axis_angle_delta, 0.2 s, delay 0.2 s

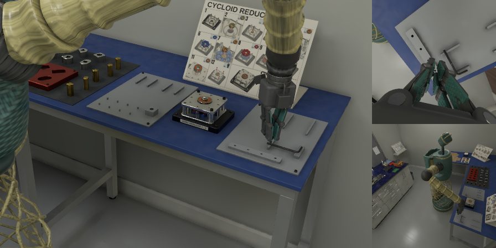R 645 -495 80, 0 0 -100, 84 -54 0, 9. Base. Camera -329 -1062 722, 64 58 -50, 69 -72 5

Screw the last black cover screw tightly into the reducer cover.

position: -0.4 8.9 1.5; rotation: 0.01 0.01 1.00 10.3; gripper: 0.0
base: 0.0 0.0 0.0
